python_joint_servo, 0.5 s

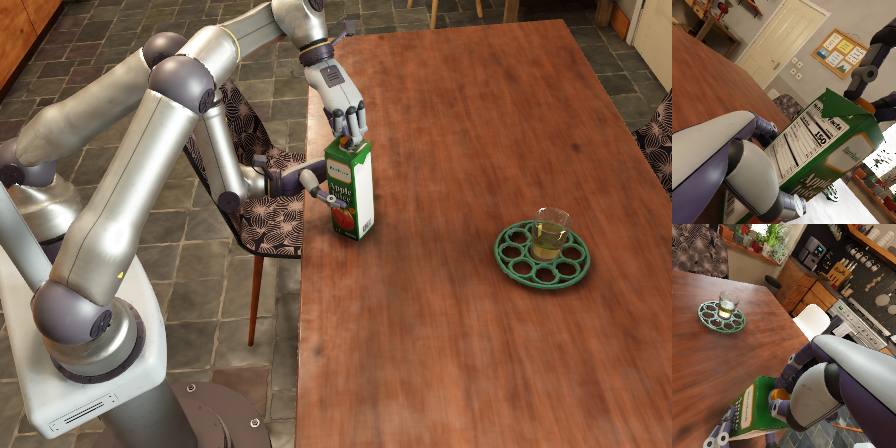R joints -32 55 59 -46 101 130, 578 -104 993, 1 0 -100, -3 -100 0, 17, tips 17 34 137, 24 66 138, 5 68 137, -11 28 71. L joints -28 65 118 4 -77 66, 576 -101 853, 42 -89 -17, -91 -42 -1, 62, tips 16 -9 137, 26 -88 138, 6 -88 137, -15 -88 134. Camera 128 -947 1697, 31 65 -70, 86 -50 -8
right.servo_j([-0.563, 0.966, 1.033, -0.799, 1.764, 2.271])
right.gripper.move(0.017)
right.move_thumb(0.017, 0.034, 0.137)
right.move_index(0.024, 0.066, 0.138)
right.move_middle(0.005, 0.068, 0.137)
right.move_ring(-0.011, 0.028, 0.071)
left.servo_j([-0.486, 1.138, 2.057, 0.071, -1.343, 1.144])
left.gripper.move(0.062)
left.move_thumb(0.016, -0.009, 0.137)
left.move_index(0.026, -0.088, 0.138)
left.move_middle(0.006, -0.088, 0.137)
left.move_ring(-0.015, -0.088, 0.134)

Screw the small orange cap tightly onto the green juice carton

right.servo_j([-0.563, 0.966, 1.035, -0.798, 1.763, 2.271])
right.gripper.move(0.022)
right.move_thumb(0.017, 0.031, 0.137)
right.move_index(0.024, 0.068, 0.138)
right.move_middle(0.005, 0.072, 0.137)
left.servo_j([-0.485, 1.140, 2.056, 0.073, -1.341, 1.143])
left.gripper.move(0.047)
left.move_thumb(0.016, -0.048, 0.129)
left.move_index(0.024, -0.068, 0.135)
left.move_middle(0.005, -0.078, 0.135)
left.move_ring(-0.013, -0.082, 0.133)
